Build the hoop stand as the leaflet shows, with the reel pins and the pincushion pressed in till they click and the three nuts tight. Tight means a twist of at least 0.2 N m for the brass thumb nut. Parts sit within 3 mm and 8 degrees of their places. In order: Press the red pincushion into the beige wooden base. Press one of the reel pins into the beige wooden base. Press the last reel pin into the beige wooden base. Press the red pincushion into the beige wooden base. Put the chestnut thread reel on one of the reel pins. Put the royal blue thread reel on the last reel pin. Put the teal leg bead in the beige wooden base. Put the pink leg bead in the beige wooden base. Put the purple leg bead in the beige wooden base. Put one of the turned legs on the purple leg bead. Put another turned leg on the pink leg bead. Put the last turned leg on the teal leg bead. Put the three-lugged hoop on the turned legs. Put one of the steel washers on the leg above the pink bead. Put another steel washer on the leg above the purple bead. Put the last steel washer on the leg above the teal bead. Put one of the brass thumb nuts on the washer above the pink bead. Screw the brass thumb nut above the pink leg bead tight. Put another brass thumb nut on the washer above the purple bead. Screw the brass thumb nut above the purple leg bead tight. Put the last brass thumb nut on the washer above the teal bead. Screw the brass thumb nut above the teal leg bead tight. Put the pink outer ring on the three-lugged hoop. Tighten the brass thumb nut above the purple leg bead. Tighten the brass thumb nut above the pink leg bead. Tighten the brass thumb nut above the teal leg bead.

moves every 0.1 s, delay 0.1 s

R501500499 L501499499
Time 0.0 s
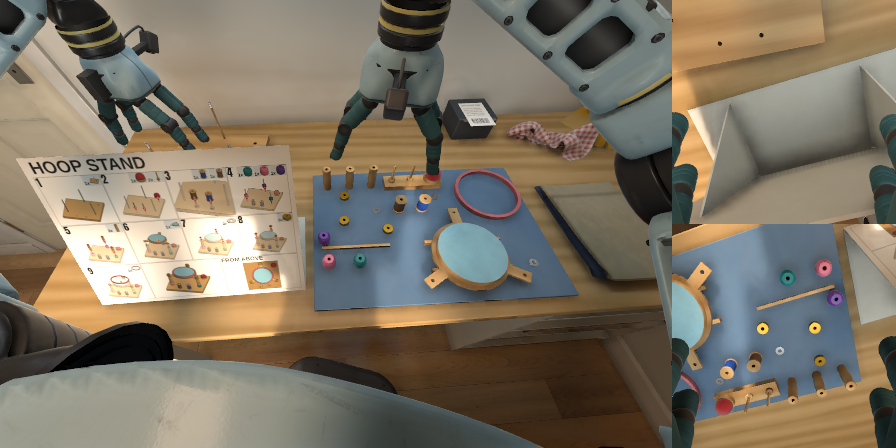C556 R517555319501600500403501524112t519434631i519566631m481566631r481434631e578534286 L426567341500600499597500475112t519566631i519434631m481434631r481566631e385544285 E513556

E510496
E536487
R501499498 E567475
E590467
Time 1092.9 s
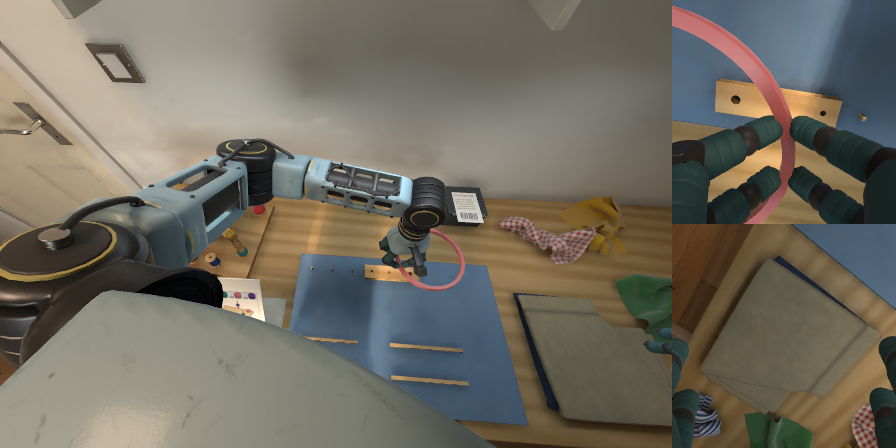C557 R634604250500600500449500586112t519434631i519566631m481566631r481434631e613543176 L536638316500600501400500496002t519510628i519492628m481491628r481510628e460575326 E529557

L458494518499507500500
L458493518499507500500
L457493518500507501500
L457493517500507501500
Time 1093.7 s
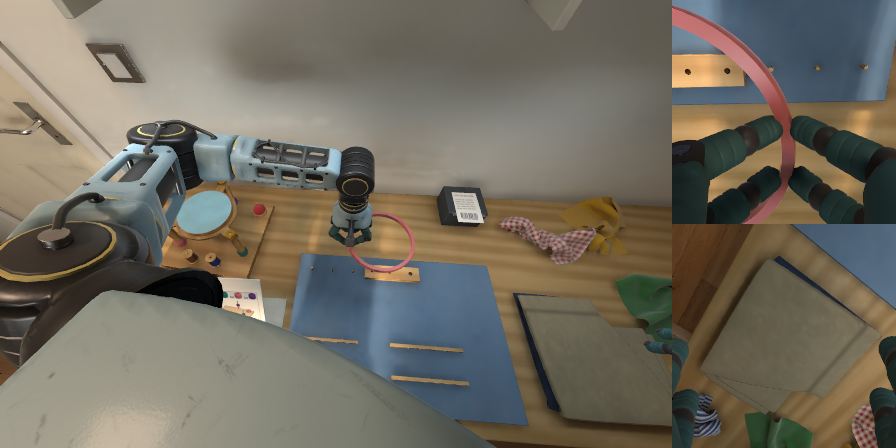C557 R635604250500600500449500586112t519434631i519566631m481566631r481434631e614543176 L506633330500600501401500514002t519510628i519492628m481491628r481510628e431567327 E529557

L456494517500507501500
L457494516500507501500
L457495516500507500500
L457495516500507500500
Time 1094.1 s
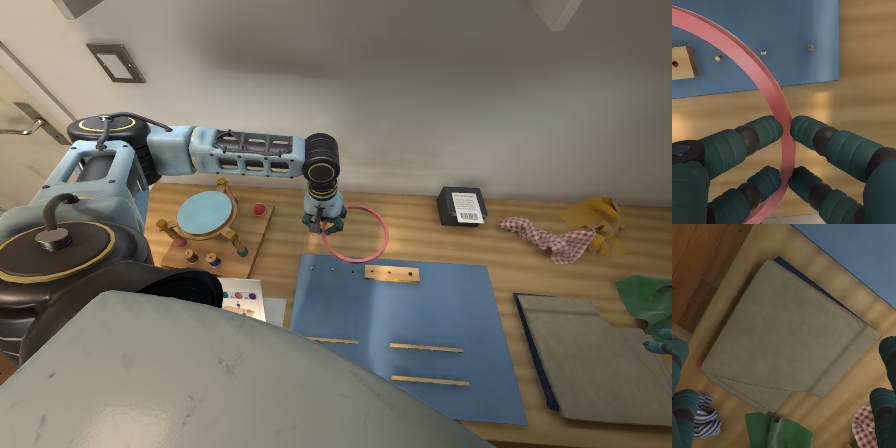C557 R635604250500600500449500586112t519434631i519566631m481566631r481434631e614543176 L491632336500600501403500523002t519510628i519492628m481491628r481510628e417562323 E529557

L457496516500507501500
L458496515500508501500
L458497515500508501500
L459498514500507500500
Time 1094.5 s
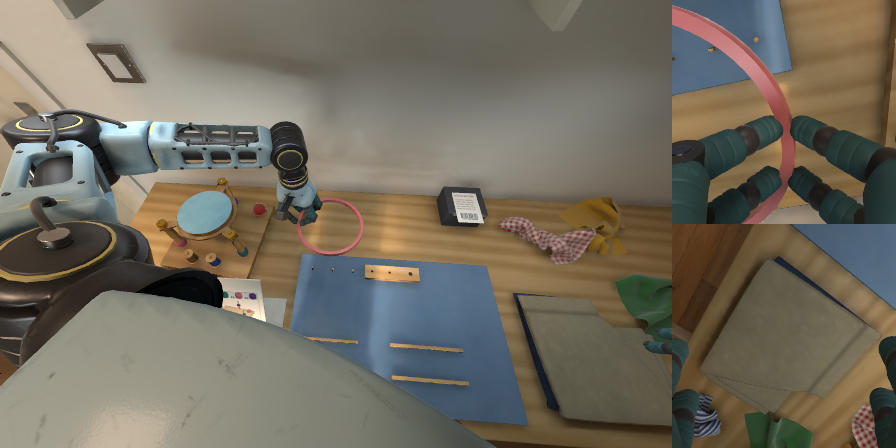C557 R635604250500600500449500586112t519434631i519566631m481566631r481434631e614543176 L476630342500600501405500532002t519510628i519492628m481491628r481510628e406557316 E529557

L459500513500507500500
L459501511500507501500
L457501511501508501500
L456500512501508501500
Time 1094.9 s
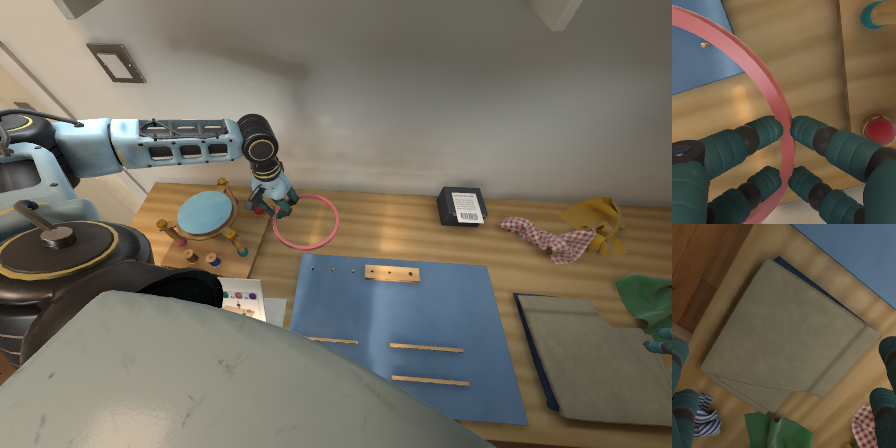C557 R635604250500600500449500586112t519434631i519566631m481566631r481434631e614543176 L461630347500600501409500541002t519511628i519492628m481491628r481510628e398552310 E529557

L456499512500507500500
L457498512500507500500
L457498512500507501500
L457498512501508501500
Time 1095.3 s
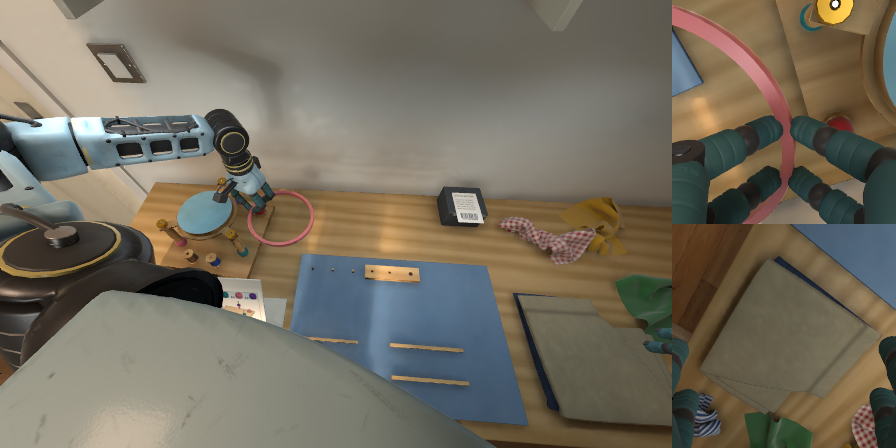C557 R635604250500600500449500586112t519434631i519566631m481566631r481434631e614543176 L446630352500600501413499549002t519511628i519492628m481491628r481510628e393548303 E529557

L456499512500508501500
L456501511500507501500
L456502511500507500500
L457502511501506500500
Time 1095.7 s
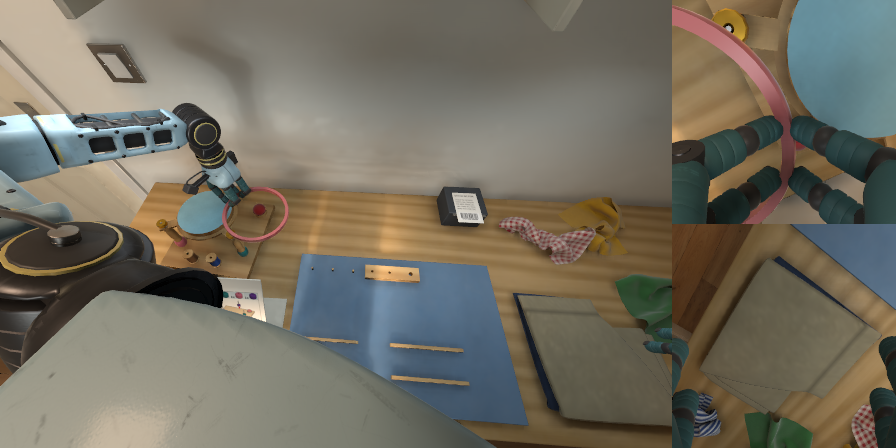C557 R635604250500600500449500586112t519434631i519566631m481566631r481434631e614543176 L430630357499600501418499558002t519511628i519492628m481491628r481510628e390545298 E529557

L458501512501506500500
L458501511501505501500
L460501510500504501500
L462501509
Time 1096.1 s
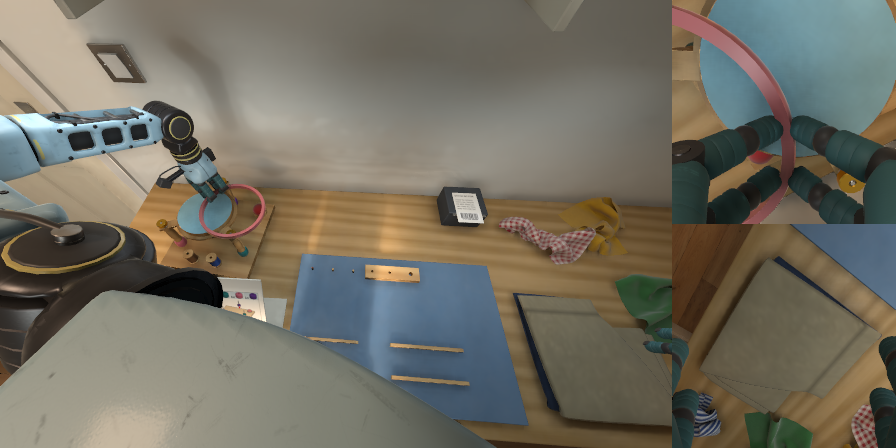C557 R635604250500600500449500586112t519434631i519566631m481566631r481434631e614543176 L415631362500600502423499564002t519511628i519492628m481491628r481510628e389543296 E529557

L466502508
L468503507501501501500
L473505505
L477506504
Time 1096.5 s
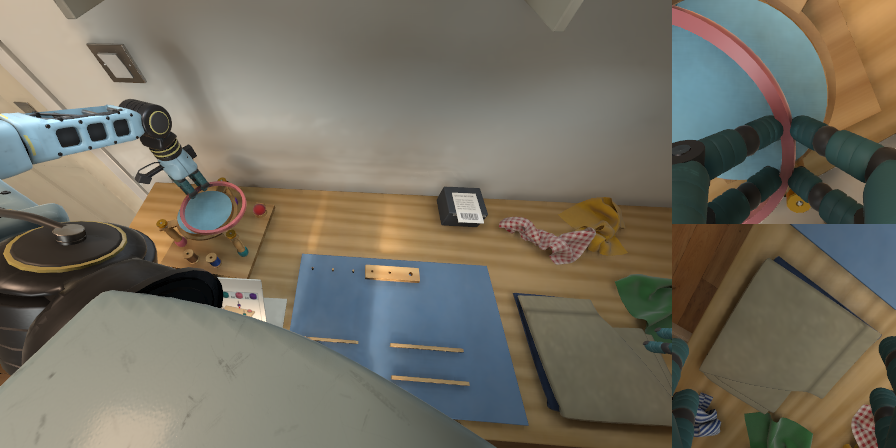C557 R635604250500600500449500586112t519434631i519566631m481566631r481434631e614543176 L402632365499600502425499566002t519511628i519492628m481491628r481510628e389544296 E529557

L483506503
L487505502
L491504501
L494503500500500500500
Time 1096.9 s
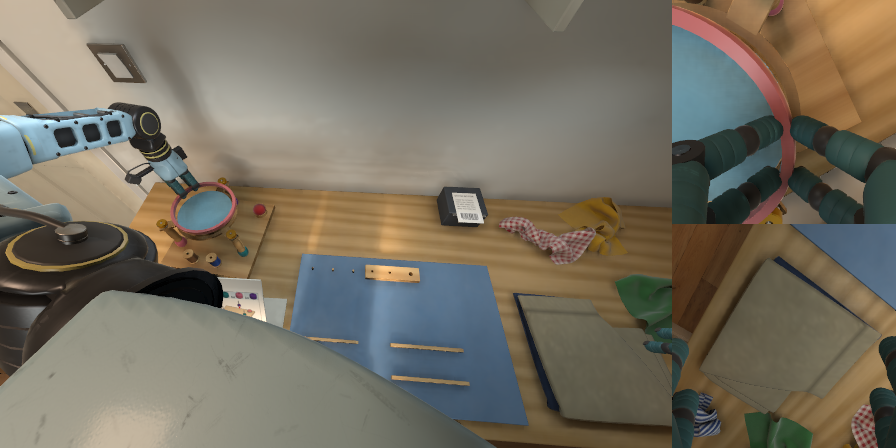C557 R635604250500600500449500586112t519434631i519566631m481566631r481434631e614543176 L395634367499600502425498566002t519511628i519492628m481491628r481510628e389544297 E529557

hold
L499501499
hold
hold
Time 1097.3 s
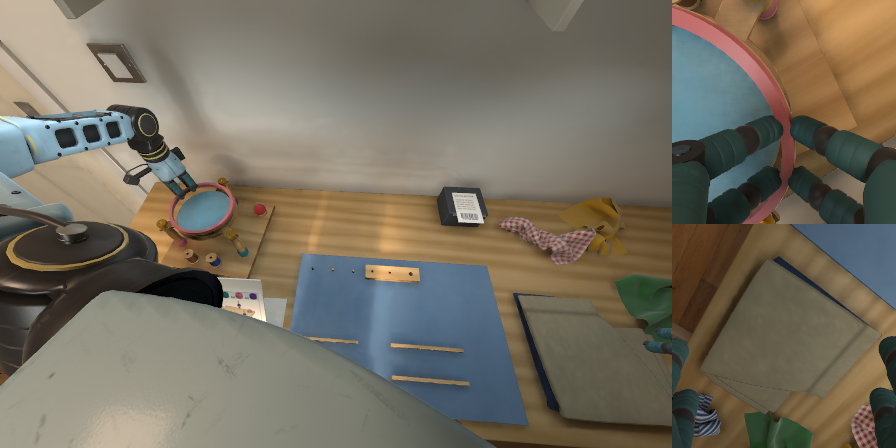C557 R635604250500600500449500586112t519434631i519566631m481566631r481434631e614543176 L394635367499600502425498566002t519511628i519492628m481491628r481510628e390545297 E529557

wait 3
L501499498
Lt500491497i500514493
L501499498
hold
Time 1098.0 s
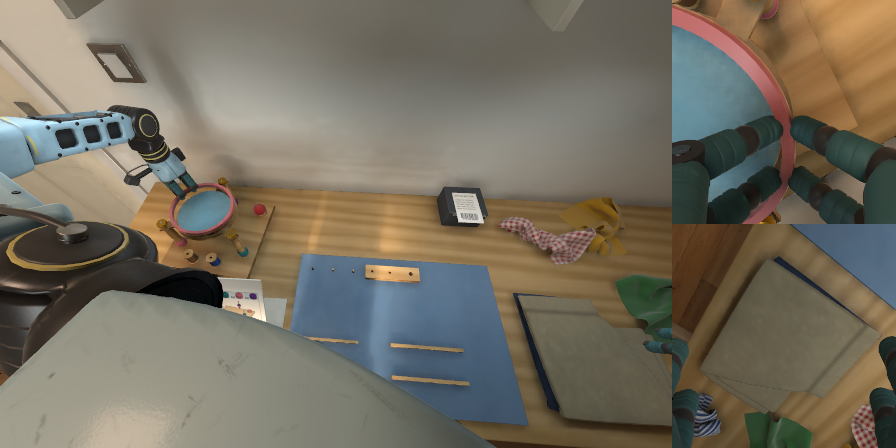C557 R635604250500600500449500586112t519434631i519566631m481566631r481434631e614543176 L394635367499600502425498566002t519510628i519492628m481491628r481510628e390545297 E529557

hold
L500501499
L501503498
L501504498
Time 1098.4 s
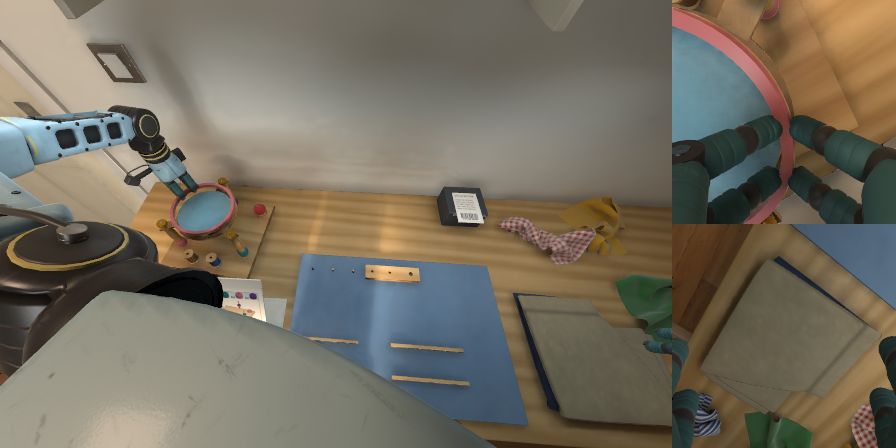C557 R635604250500600500449500586112t519434631i519566631m481566631r481434631e614543176 L394636367499600502425498566002t519510629i519491628m481491628r481510628e390545297 E529557

L500504498
L500503499
L500503499
hold
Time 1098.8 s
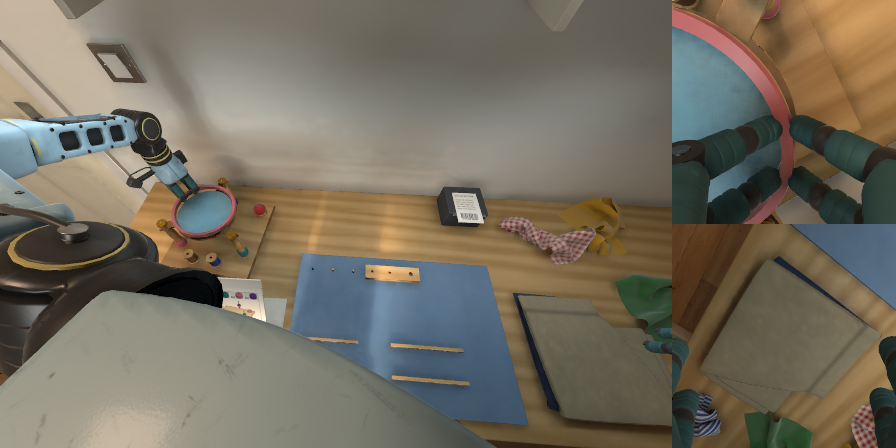C557 R635604250500600500449500586112t519434631i519566631m481566631r481434631e614543176 L394637366499600502425498566002t519510629i519491628m481491628r481510628e390545298 E529557

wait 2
L500499500
L499500500
L498500500
L498501500500500499500
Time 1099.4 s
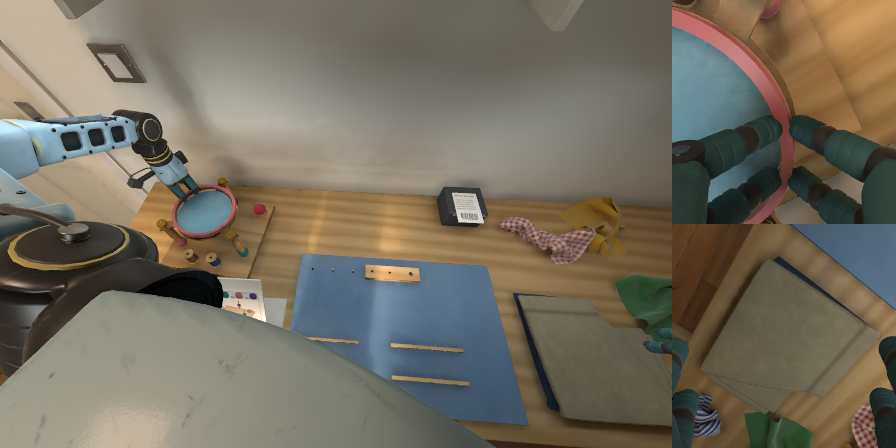C557 R635604250500600500449500586112t519434631i519566631m481566631r481434631e614543176 L394638367499600502425498566002t519510629i519491628m481491628r481510628e390546298 E529557

L498501499499500499500
L499501499499500499500
Lt500491496i500515493m500516493r500484493
L500500499500500499500
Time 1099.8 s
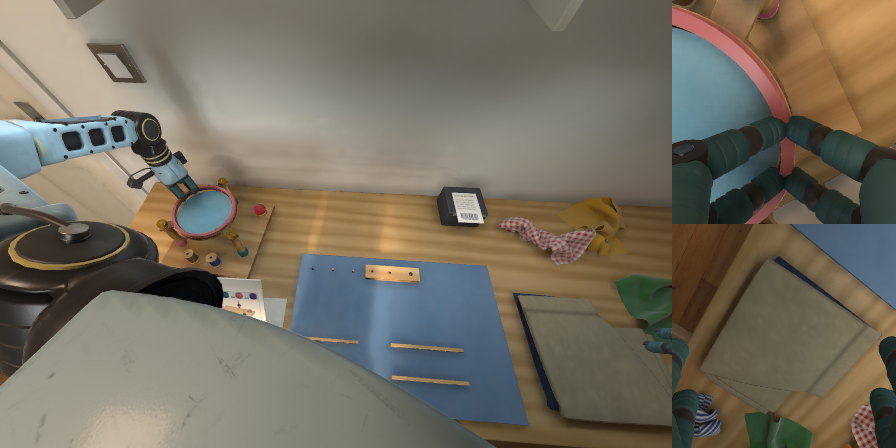C557 R635604250500600500449500586112t519434631i519566631m481566631r481434631e614543176 L394638367500600501425499566000t519507628i519494627m481494627r481507627e390546299 E529557

Lm500516492r500484492
Li500515492r500483491
hold
hold
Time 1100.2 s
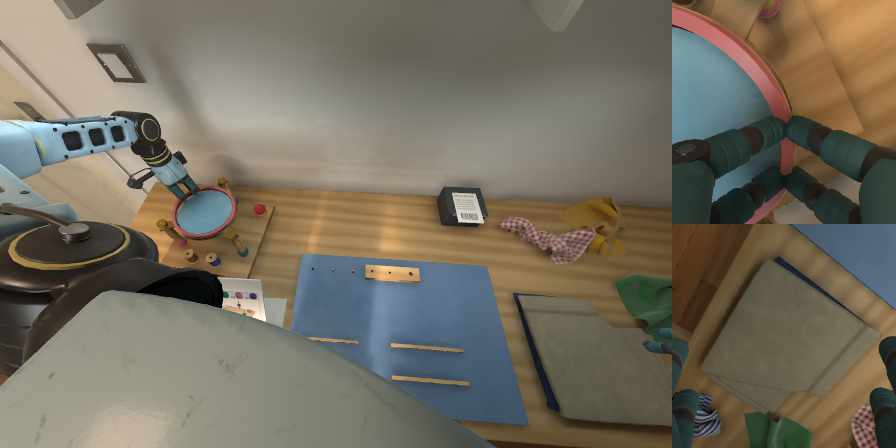C557 R635604250500600500449500586112t519434631i519566631m481566631r481434631e614543176 L394639367501600501425500566000t519507628i519495628m481494628r481507628e390546299 E529557

L500501499
L500502499
L499503499
L499503499
Lt500490496i500516491m500517491r500482491
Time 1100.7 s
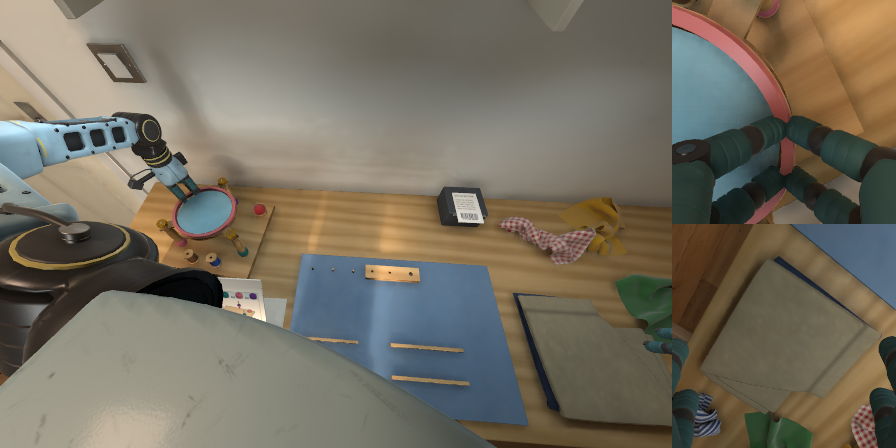C557 R635604250500600500449500586112t519434631i519566631m481566631r481434631e614543176 L393639367501600501425500566000t519507628i519494628m481494628r481507628e391546299 E529557

L500503499
Li500517490m500518490
Lt500489495r500482490
Li500514493r500479489
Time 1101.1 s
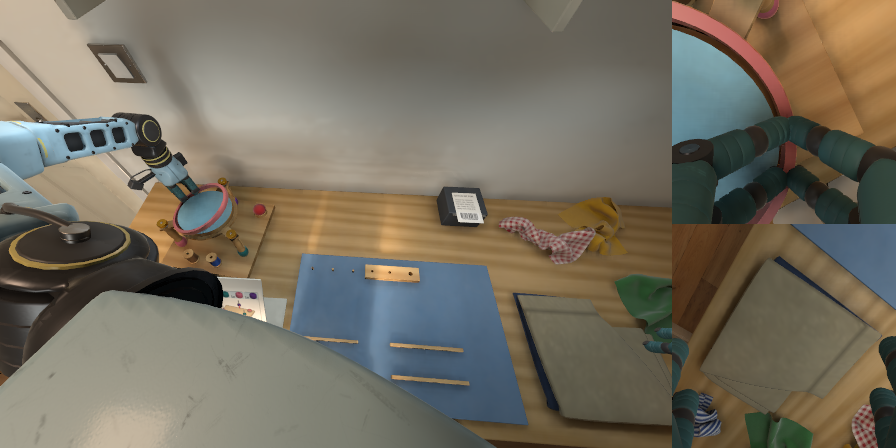C557 R635604250500600500449500586112t519434631i519566631m481566631r481434631e614543176 L393640367500600501425500566000t518506628i519499626m481497627r481506629e391547300 E529557

hold
Li500512494
Lt500489495i500512494m500515492
L499501499t500501503i500494505m500496504r500501503
L499500499
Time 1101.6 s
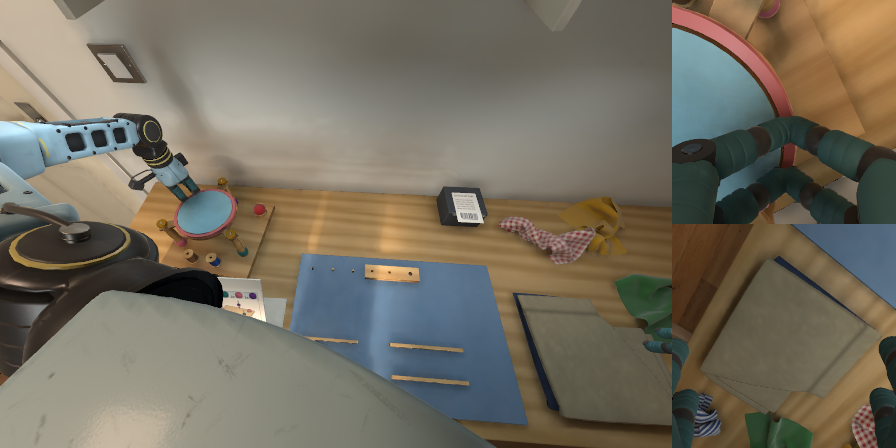C557 R635604250500600500449500586112t519434631i519566631m481566631r481434631e614543176 L393640367500600501425500566000t518506628i519499626m481497627r481504628e391547300 E529557

L499500498t500503501i500496503m500497502r500501501
L499499500t500502500i500496502m500496501r500502500
L500495500t500506500i500492501m500492501r500506500
L500488500t500506501i500491501m500492501r500507500
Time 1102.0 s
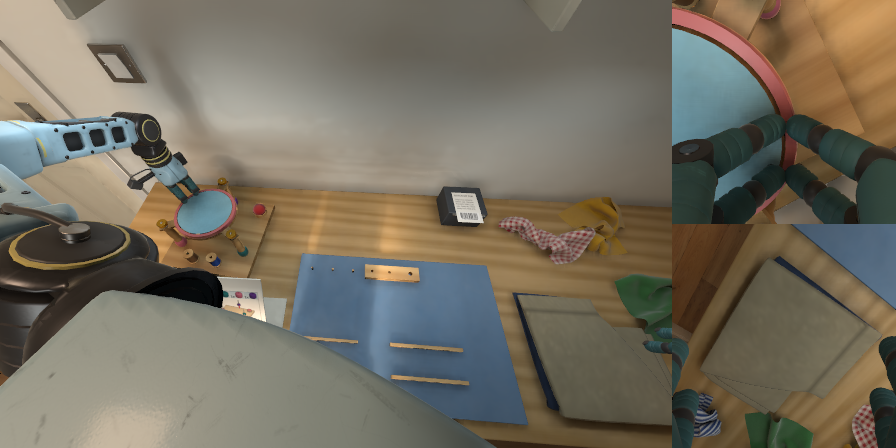C557 R635604250500600500449500586112t519434631i519566631m481566631r481434631e614543176 L393639367501600501425500566000t518509630i519493630m481493630r481509631e390546299 E529557

L500481499t500506500m500493500r500507500
L499476498t500511500i500488500m500488500r500512500
L497474498t500505500i500495500m500494500r500506500e495496492
L493473497t500514500i500485500m500485500r500515500e494497490
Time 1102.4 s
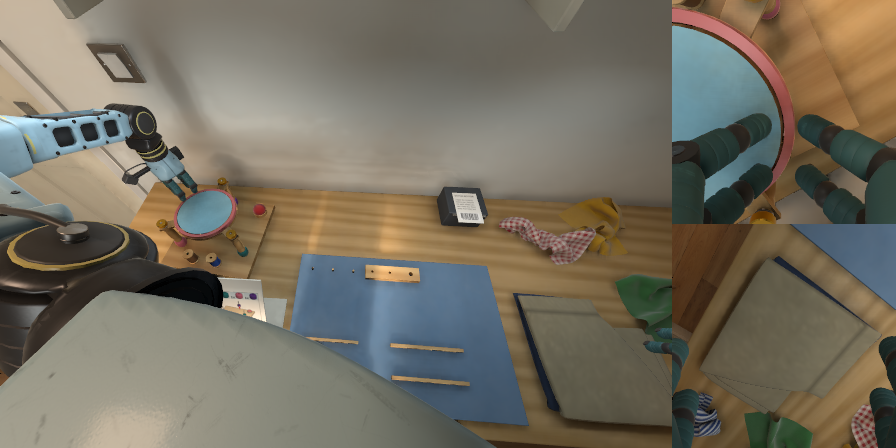C557 R635604250500600500449500586112t519434631i519566631m481566631r481434631e614543176 L393633367501600501425500566018t518518631i519483631m481483631r481517631e389544297 E529557

L488473496t500505500i500494500m500494500r500506500
L483473497t500515500i500485500m500485500r500515500
L479473497t500504500i500495500m500495500r500505500
L479475499t500514500i500485500m500485500r500515500
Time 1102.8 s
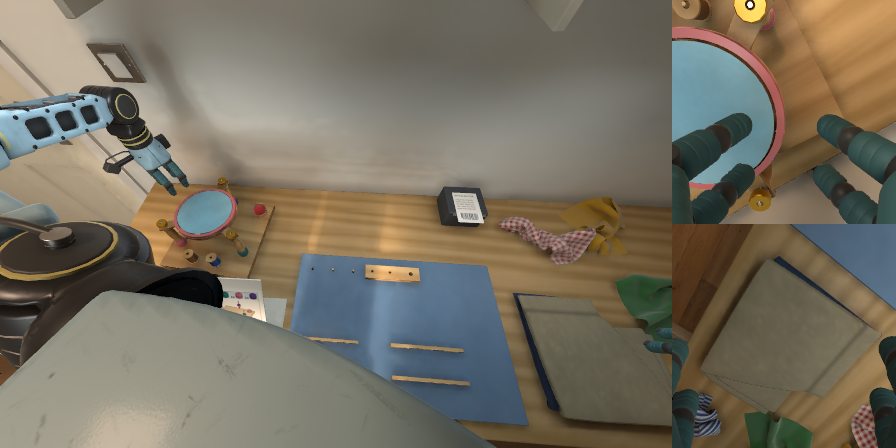C557 R635604250500600500449500586112t519434631i519566631m481566631r481434631e614543176 L390624366501600501425500566042t518529631i519471631m481471631r481529631e387543293 E529557

L481479499t500504500i500494500m500495500r500505500
L487485500t500513500i500486500m500486500r500514500
L491489500
L495494501
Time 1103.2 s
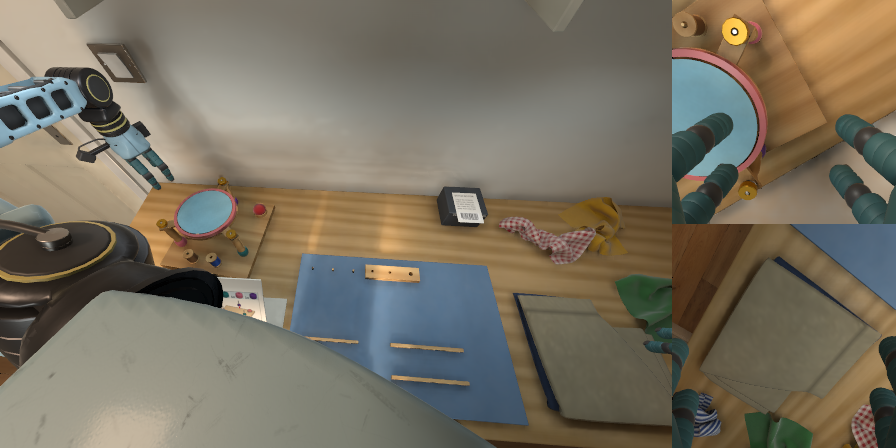C557 R635604250500600500449500586112t519434631i519566631m481566631r481434631e614543176 L383616366501600501425500566065t518541632i519460632m481460631r481540632e387541291 E529557

L497497500
hold
hold
hold
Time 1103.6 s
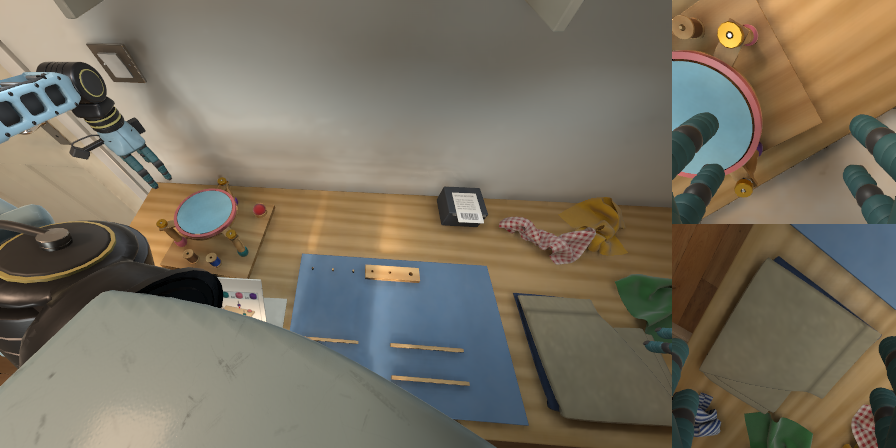C557 R635604250500600500449500586112t519434631i519566631m481566631r481434631e614543176 L382615367501600501425500566079t518548631i519452631m481452631r481548631e387541291 E529557

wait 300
L502500500500499500500t500498500i500503500m500503500r500497500
L505502502500497500500t500493500i500511500m500511500r500489500
L511506506501494500500t500497500i500505500m500505500r500496500
L517509510502492500500t500489499i500516499m500517499r500484499
L524512514502489500500t500497500i500504500m500504500r500496500
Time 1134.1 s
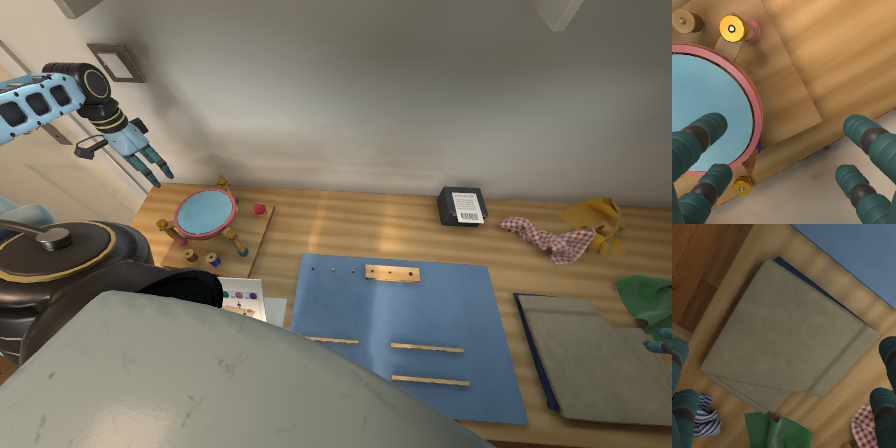C557 R635604250500600500449500586112t519434631i519566631m481566631r481434631e614543176 L384616368501600501423500563068t518543631i519459632m481459631r481542632e387542293 E529557

L530513518502486499500t500489499i500516498m500516498r500484498
L533515521502484499500t500498500i500499500m500499500r500501500
L535516522503483499500t500495500i500502500m500501500r500498500
L536517522503483499500
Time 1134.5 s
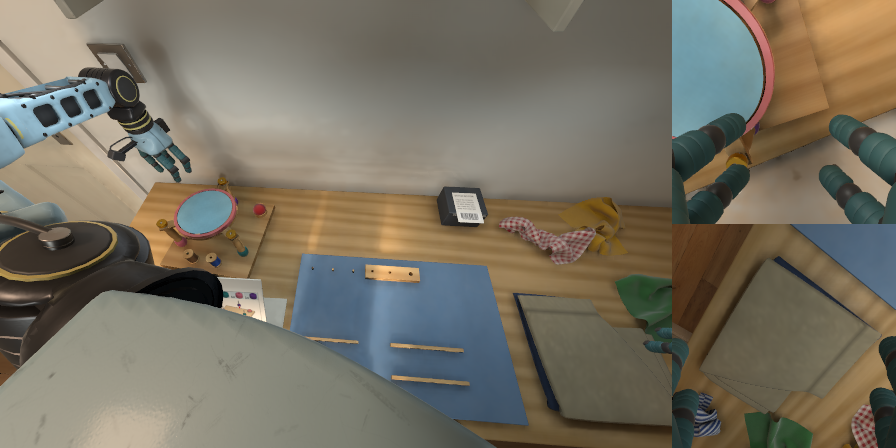C557 R635604250500600500449500586112t519434631i519566631m481566631r481434631e614543176 L393620374501600503413499550048t518534631i519470631m481470631r481531631e390545298 E529557

L535517522503483499500t500495500i500504500m500504500r500496500
L533517520503484498500t500499500i500501500m500501500r500499500
L529518518503485499500t500494499i500509498m500510498r500491498
L523518514502488499500t500495500i500504500m500504500r500496500
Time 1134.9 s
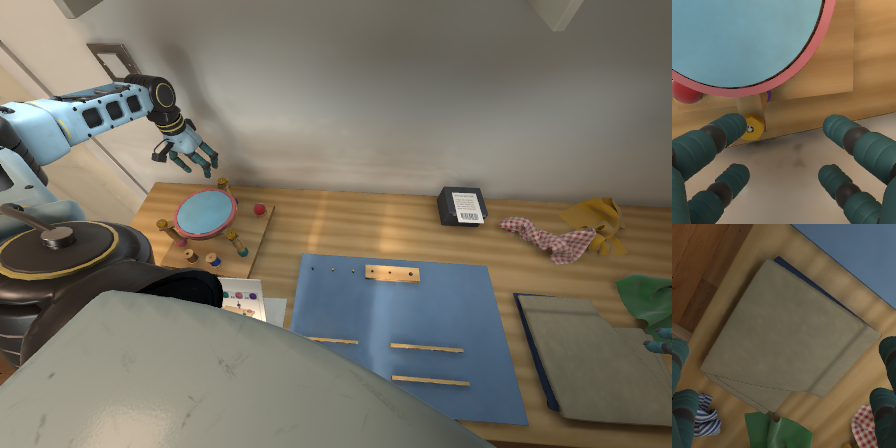C557 R635604250500600500449500586112t519434631i519566631m481566631r481434631e614543176 L406627382501600506405499530045t518531631i519470631m481470631r481531631e395550306 E529557

L518517510502491499500t500493499i500510498m500509498r500490498
L511515505502494500500t500499501i500500501m500500501r500499501
L506512502t500494499i500509498m500509498r500491498
L502508500501499500500t500501500i500497501m500497501r500503501
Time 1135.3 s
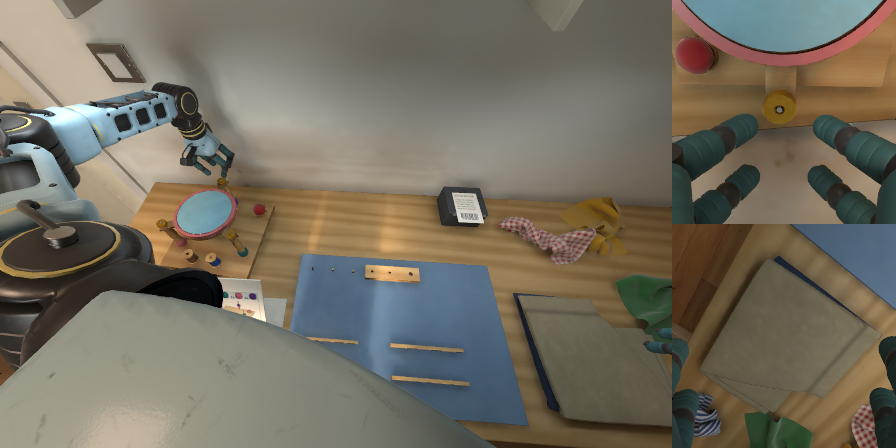C557 R635604250500600500449500586112t519434631i519566631m481566631r481434631e614543175 L413634386501600509402499518032t518525631i519477630m481477630r481523630e399553310 E529557

L501505499t500502500m500497501
hold
hold
hold
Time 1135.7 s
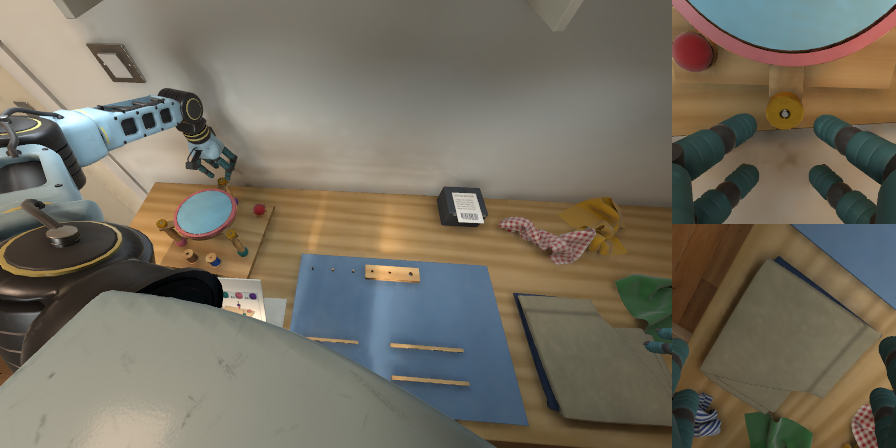C557 R635604250500600500449500586112t519434631i519566631m481566631r481434631e614543176 L414636387501600509401499517034t518526631i519475631m481475631r481525631e400554311 E529557

L499502499
L499506499i500501500m500501500r500499500
L499509499t500499500i500500501m500499500
L499509499t501500500i500501500m500501500
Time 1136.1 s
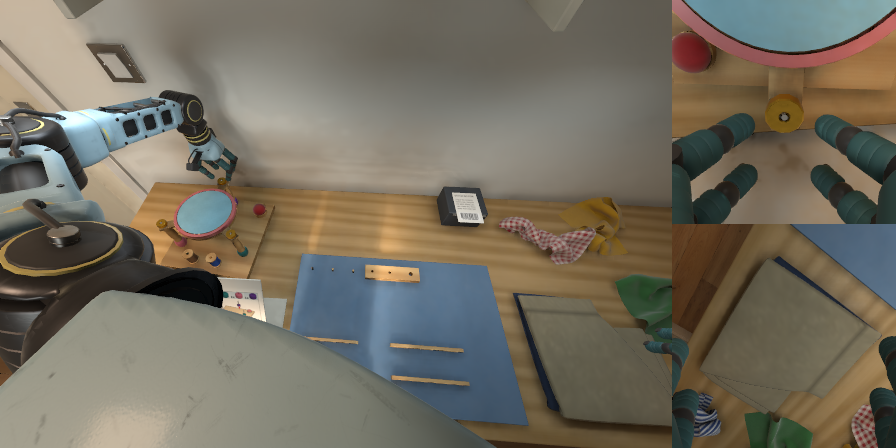C557 R635604250500600500449500586112t519434631i519566631m481566631r481434631e614543176 L414638387501600509401499517035t518526631i519475631m481475631r481526631e400555311 E529557

L500508500t500496500i500506499m500507499r500494499
L500507499t500499500i500500499m500501500r500499500
L500506499i500499500m500499500r500501500
L500504498
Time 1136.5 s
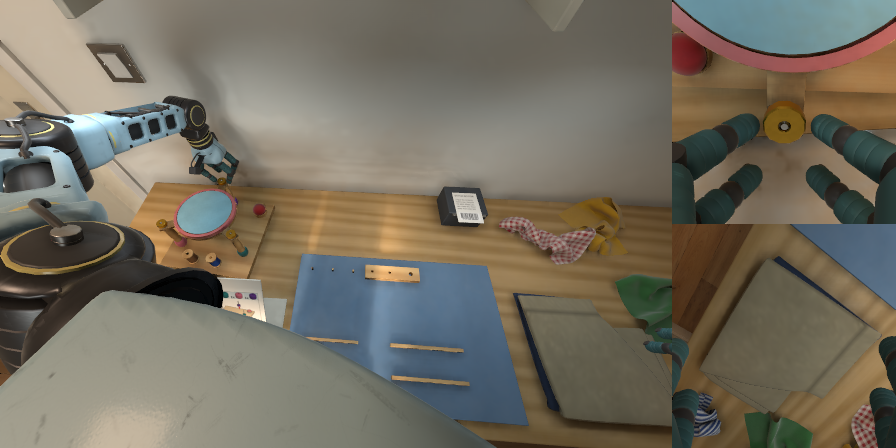C557 R635604250500600500449500586112t519434631i519566631m481566631r481434631e614543176 L413641387501600509401499517031t518524631i519477631m481478631r481523631e401556312 E529557

hold
hold
hold
Lt500496500i500505500m500505500r500496500
hold
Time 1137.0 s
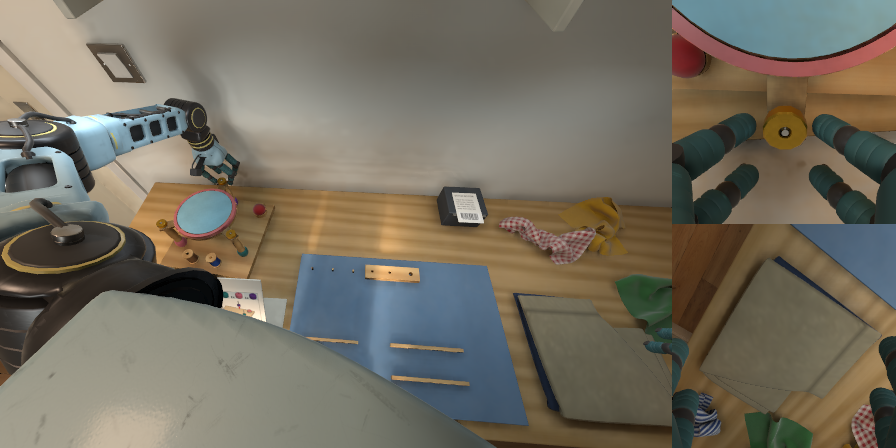C557 R635604250500600500449500586112t519434631i519566631m481566631r481434631e614543176 L414642387501600509401499517033t518525631i519475631m481476631r481525631e401556312 E529557

Lt500496500i500505500r500496500
Lt500496500i500505500m500505500r500496500
Lt500496500i500505500m500505500r500496500
Lt500501500i500501500r500496500
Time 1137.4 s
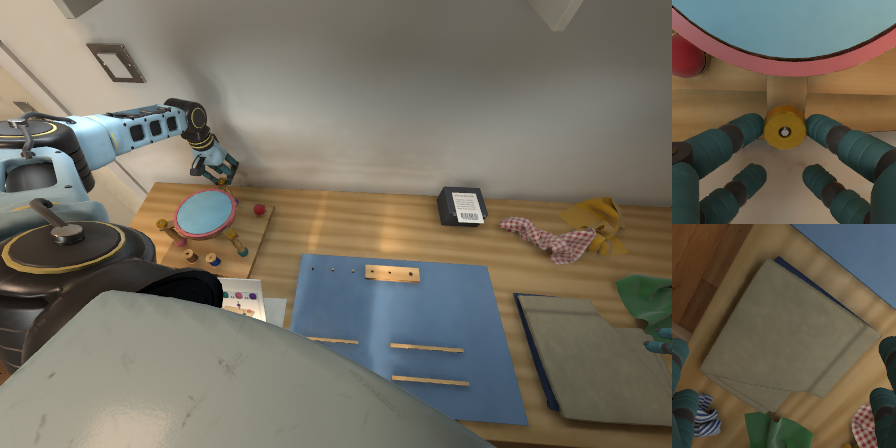C557 R635604250500600500449500586112t519434631i519566631m481566631r481434631e614543176 L414642387501600509401499517022t518520631i519481631m481482631r481520631e401556312 E529557

Lt500501500m500505500r500496500
Li500500499m500505500r500496500
Lm500505500r500496500
Lm500505500r500496500
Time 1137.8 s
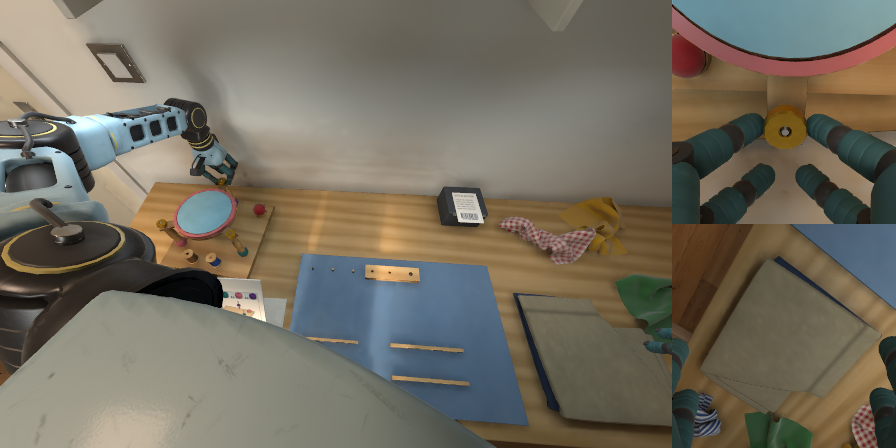C557 R635604250500600500449500586112t519434631i519566631m481566631r481434631e614543176 L414642387501600509401499517024t518521631i519481631m481487631r481515631e401556312 E529557

Lm500505500r500496500
Lm500505500r500496500
Li500499500m500505500r500496500
Lr500496500
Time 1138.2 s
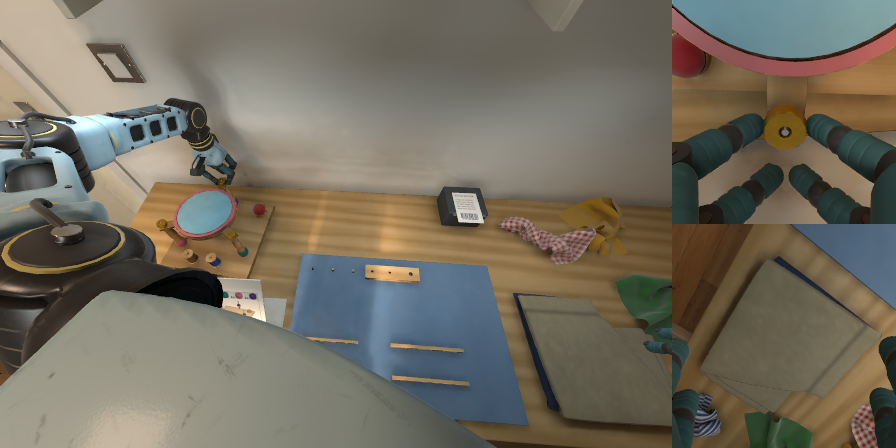C557 R635604250500600500449500586112t519434631i519566631m481566631r481434631e614543176 L414642387501600509401499517024t518521631i519480631m481493631r481511631e401556312 E529557

Lr500496500
Lr500495500
Lt500498500i500502500m500503499r500498499
Lt500494498i500508498m500509496r500493496
Lt500495500i500504500m500502499r500496499
Lt500499500i500502500m500503499r500497499
Lt500494498i500509497m500510495r500490496
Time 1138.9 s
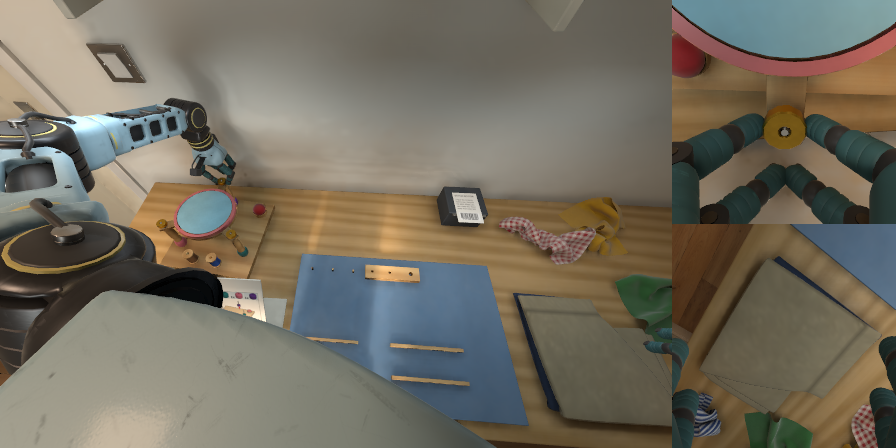C557 R635604250500600500449500586112t519434631i519566631m481566631r481434631e614543176 L414642387501600509401499517022t518519631i519481631m481494631r481508631e401556312 E529557

Lt500487494i500521491m500521488r500479488
Lt500479491i500531484m500531479r500470480
Lt500478490i500532482m500532477r500468478
Li500532482
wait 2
L500499499500504500500
L501499499500507500500
L501499499500506500500
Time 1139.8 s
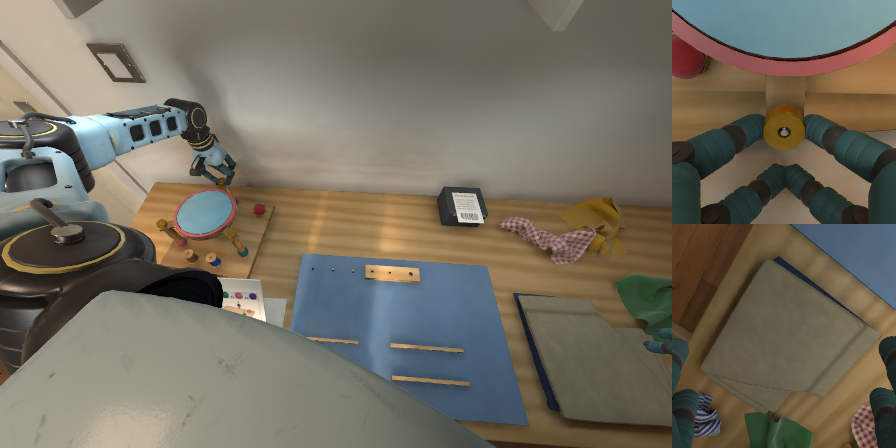C557 R635604250500600500449500586112t519434631i519566631m481566631r481434631e614543176 L414642387501600509402499519018t519517630i519483630m481496631r481506631e401556312 E529557

L500499499
hold
L500499499500501500500
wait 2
L500499499500503500500
